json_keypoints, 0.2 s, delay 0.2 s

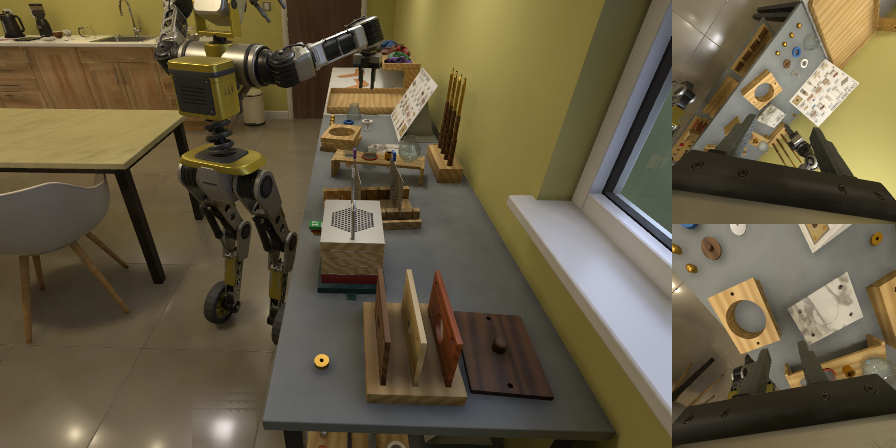R 531 -335 287, 0 0 -100, -1 -100 0, 38. L 498 56 547, 33 -48 -81, 67 -49 56, 75. Base. Camera -1022 -819 653, 78 31 -55, 37 -93 0
{"right": {"points": [530.7, -335.1, 407.4, 531.0, -305.7, 287.5, 530.6, -364.0, 287.4]}, "left": {"points": [458.7, 114.0, 644.5, 529.6, 33.0, 573.3, 466.1, 80.0, 520.2]}, "base": [0.0, 0.0, 0.000]}

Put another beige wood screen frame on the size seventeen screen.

{"right": {"points": [529.6, -335.6, 407.4, 530.1, -306.1, 287.5, 529.6, -364.4, 287.4]}, "left": {"points": [458.1, 112.6, 644.6, 529.1, 31.7, 573.2, 465.5, 78.8, 520.2]}, "base": [0.0, 0.0, 0.075]}
